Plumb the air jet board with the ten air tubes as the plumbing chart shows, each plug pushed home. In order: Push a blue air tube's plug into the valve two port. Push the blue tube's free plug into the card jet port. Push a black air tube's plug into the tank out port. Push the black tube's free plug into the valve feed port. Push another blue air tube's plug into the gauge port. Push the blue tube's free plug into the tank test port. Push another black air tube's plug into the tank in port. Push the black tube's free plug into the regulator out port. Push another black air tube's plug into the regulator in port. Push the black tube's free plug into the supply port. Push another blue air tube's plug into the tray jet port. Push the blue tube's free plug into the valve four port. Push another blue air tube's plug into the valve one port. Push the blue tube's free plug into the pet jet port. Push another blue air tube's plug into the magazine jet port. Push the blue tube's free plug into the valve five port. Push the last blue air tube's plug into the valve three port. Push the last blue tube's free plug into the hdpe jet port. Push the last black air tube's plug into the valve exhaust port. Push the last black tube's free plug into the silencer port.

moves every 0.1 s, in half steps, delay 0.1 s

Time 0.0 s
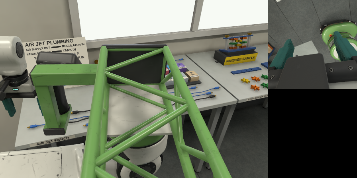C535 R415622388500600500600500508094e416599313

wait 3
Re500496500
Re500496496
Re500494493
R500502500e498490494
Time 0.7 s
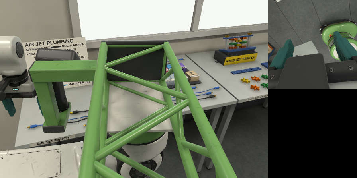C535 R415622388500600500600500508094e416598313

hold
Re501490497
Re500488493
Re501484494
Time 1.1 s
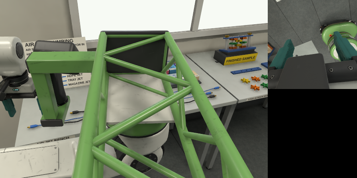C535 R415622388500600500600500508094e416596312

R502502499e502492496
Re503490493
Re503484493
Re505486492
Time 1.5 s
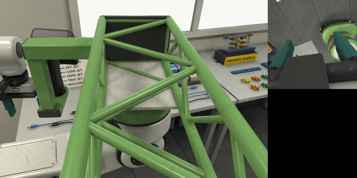C535 R415622388500600500600500508094e416593310

Re505484492
Re505482492
Re506482494
Re506484494
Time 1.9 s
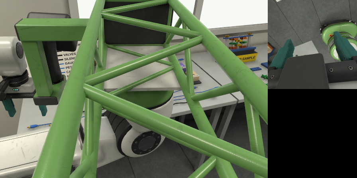C535 R415622388500600500600500508094e417590309

R500498500e506482494
Re506482494
Re504484495
Re503490498
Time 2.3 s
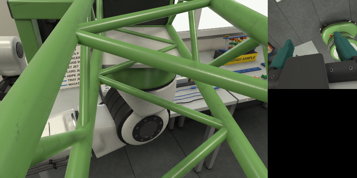C535 R415622388500600500600500508094e418586308

Re503492498
hold
R500498500e502494499
hold
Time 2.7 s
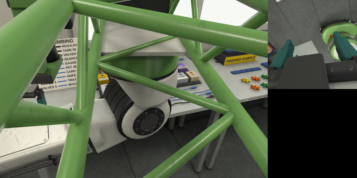C535 R415622388500600500600500508094e419585308

hold
hold
hold
hold
B503499501
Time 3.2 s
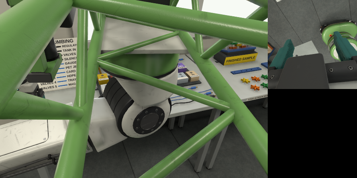C535 R415622388500600500600500508094e419585308

B506497502
B510495503
B514494504
B517492506
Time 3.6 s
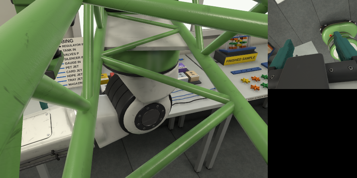C535 R416622391500600500600500509094e420585311

B521490507
R502498499 B525489508
B528488509
B531486510
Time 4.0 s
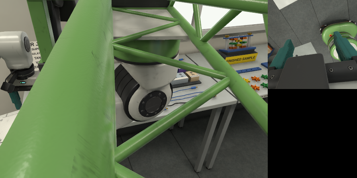C535 R416622400500600500599500511094e423585320

B534484511
B536483511
B539483512
B541482513
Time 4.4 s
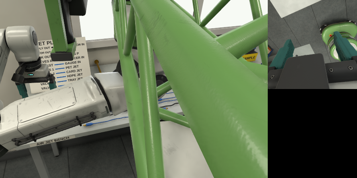C535 R417622413500600500599500515094e426585333

B542481513
B544480514
B545480515
B545480514
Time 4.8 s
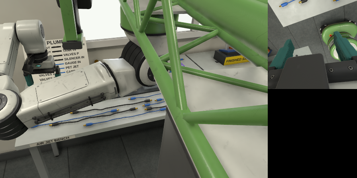C535 R417622428500600500598500519094e430585349

B546480514
B546480515
B545479515
B545480514
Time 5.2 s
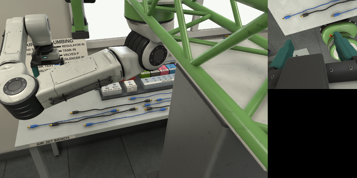C535 R417622445500600500597500524094e433585366

B544480514
B542481513
B540482513
B539483512
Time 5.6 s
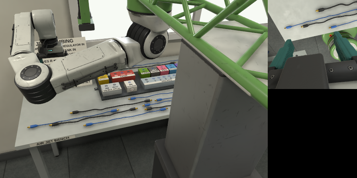C535 R416622460500600500596500528094e435585382

B537484511
B533484511
B530486510
B528488509
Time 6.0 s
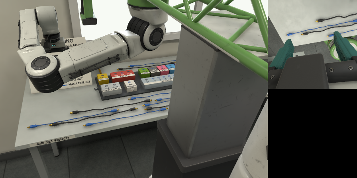C535 R415622472500600500595500531094e436585395

B525489508
B521490507
B517492505
B514494504
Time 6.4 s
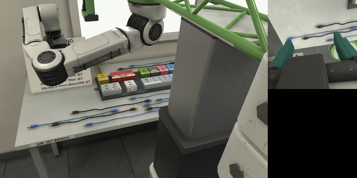C535 R413622480500600500595500533094e437585404

B510495503
B506497502
hold
hold
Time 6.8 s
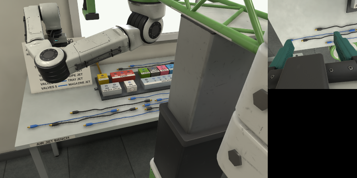C535 R413622483500600500594500533094e437585406

hold
R530502510496492498497e494476502
R564506519492484498493e487450506
R592514525488480496500e481434515
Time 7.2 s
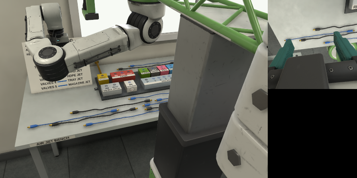C535 R419623485501600497592501538091e436580407

R606522525489476493493e478432528
R611524529487474491500e472458539
R609524530487474491496e470494557
R609522533486474490500e468518565
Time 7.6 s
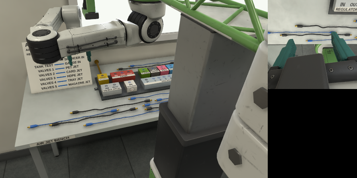C535 R441628491507599489584501554080e430571415

R611520534488472489496e470526573
R616518533488472489500e472528579
R618516529488474489496
R615512529488474489500
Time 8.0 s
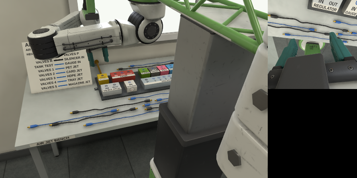C535 R465632498517597482572500570072e424577431

R614510527490472488496
R615508529491472486500
R617506528491472486495e498538591
R620508528491472486500
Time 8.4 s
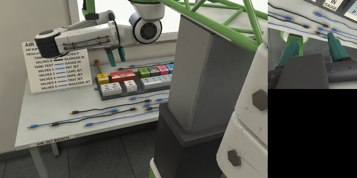C535 R489634504529594480557501582063e422585450

R620508528493472485496
R615510529492472484500
R608510529494472483496
R607514527495472484500
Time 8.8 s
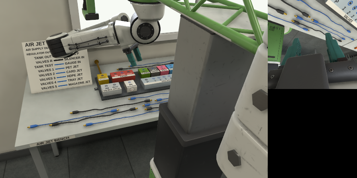C535 R513636510542589481539501592055e425596469

R610516525497472483496
R610524525497472483500e539560558
R609530526498470485496
R607538527499470484500
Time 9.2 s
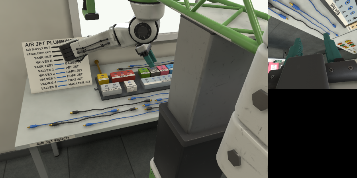C535 R536641515555583488520501598047e433608482

R608542529501472483496
R604548526501472483500
R601556526499472484496
R597562522502472485500e567576493
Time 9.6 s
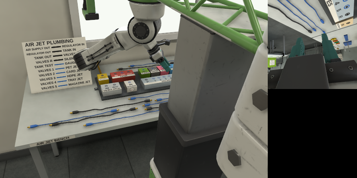C535 R558651520566575499500501600039e447625487

R593566519503474486496
R590568519503474486500
R591568521505474485497
R590568523505474485500e590578443
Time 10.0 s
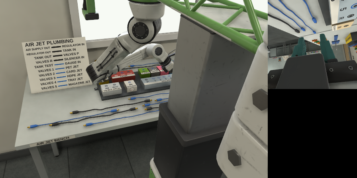C535 R578665524572568513482501598032e461640483

R585568526504476488500e591570442
R570564524504480491500
R548556519504486495500
R522536512503492498500
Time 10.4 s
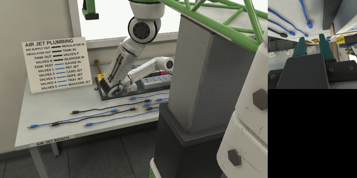C535 R593678528575562524469501595032e477651474

R506514506502498499503
hold
hold
hold
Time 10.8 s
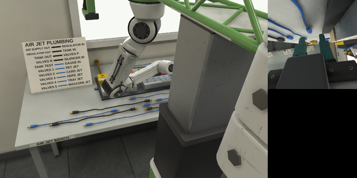C535 R594679529575562525468501595034e477651474

R498500501501500502496
hold
R500500500
R500500500500500500506
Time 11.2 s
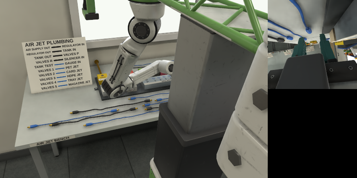C535 R594679529574562525468500595030e478651474

hold
hold
R515508498499502498491
R528518496499504498500
R528528499
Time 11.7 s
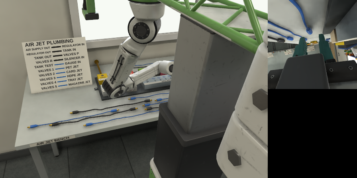C535 R597681528575562524469501595026e480652475

R515530502
R506520501
R503506501502500499479
R500502500
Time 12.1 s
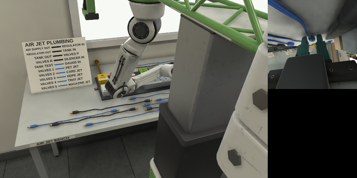C535 R599686529575561524470500595013e482653475

hold
hold
R497496499499502503500
R486474492498508511500
R474448481494516520500
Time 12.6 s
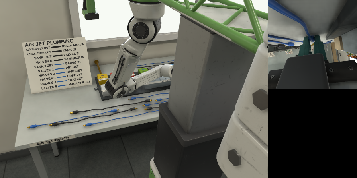C535 R598685528575562523471500596013e481653475

R456436468493526533500
R443436458492536543500
R434444452495540548500e516486566
R431454451499542550500e513478577
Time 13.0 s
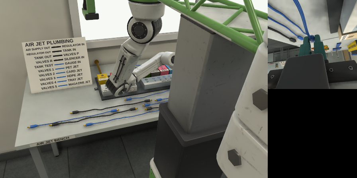C535 R588672522560580506491500600013e483651484

R430466449503540550500e514470581
R433476450506540551500e512466582
R433484462509540551500e512458590
R435490480512540549500e506432614
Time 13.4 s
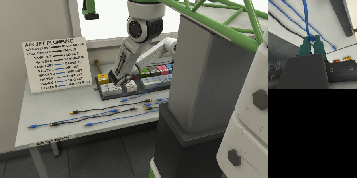C535 R574666511528596495520499598013e485644501

R442494506516540547500e507400638
R448494530518542548500e518374645
R450496548522540545500e527360632
R449498561526540541500e531354613
